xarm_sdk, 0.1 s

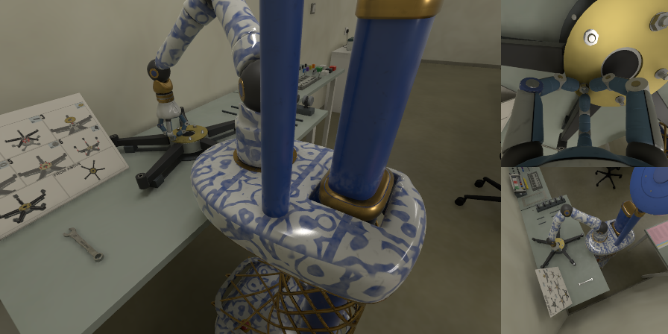R 531 -79 852, 0 -1 -100, -98 -22 0, 19, tips 0 -17 133, 15 8 133, -15 9 132. Base. Camera -230 452 1296, 49 -66 -56, -82 -58 -3
arm.set_servo_cartesian([531.3, -78.7, 852.2, 179.9, -0.3, -77.2])
arm.set_gripper_position(114)
arm.move_thumb(0.0, -17.5, 132.8)
arm.move_index(14.8, 8.4, 133.0)
arm.move_middle(-15.5, 9.4, 132.4)
base.move(0.0, 0.0, 0.0)

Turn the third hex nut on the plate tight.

arm.set_servo_cartesian([531.3, -78.6, 852.1, 179.9, -0.3, -77.4])
arm.set_gripper_position(58)
arm.move_thumb(0.0, -13.2, 132.7)
arm.move_index(10.4, 5.8, 132.9)
arm.move_middle(-11.5, 6.4, 132.4)
base.move(0.0, -0.1, 0.0)
